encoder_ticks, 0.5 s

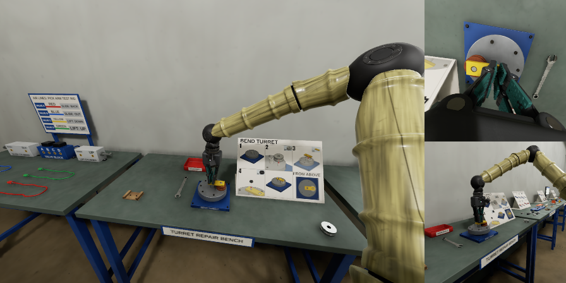R joints 146 32 30 111 -49 -60 77, 685 -212 107, 1 0 -100, 57 82 0, 6. Torso joints 507. Base. Camera 139 -30 533, 88 -29 -37, -32 -95 0
3715,2410,2392,3309,1486,1362,2925,6,507,0,0,2048

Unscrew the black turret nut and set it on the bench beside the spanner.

3639,2499,2520,3309,1386,1269,2283,0,507,0,0,2048
